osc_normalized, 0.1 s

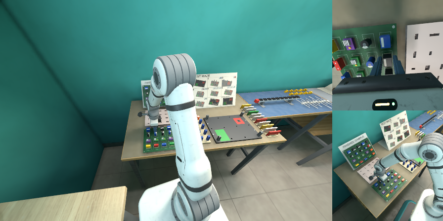R 514 56 840, 0 0 -100, 98 -18 0, 28. Camera 4 126 1470, 71 -21 -67, -29 -96 0

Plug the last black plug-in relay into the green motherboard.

[0.000, 0.000, 0.044, 0.000, 0.000, 0.000, 0.35]
